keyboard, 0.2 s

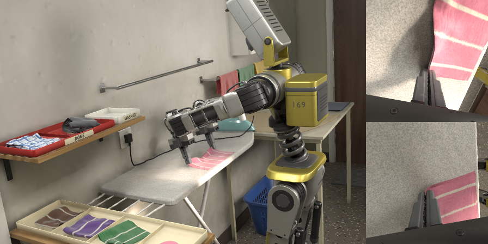R 84 609 1941, 22 96 -14, 81 -26 -52, 2. L -38 607 1756, 22 96 -15, 81 -27 -52, 2. Base. Camera 1513, -2 24 97, 99 10 0

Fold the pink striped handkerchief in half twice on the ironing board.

R> a2 r1 w1 l1 z14 L> a1 w1 z15
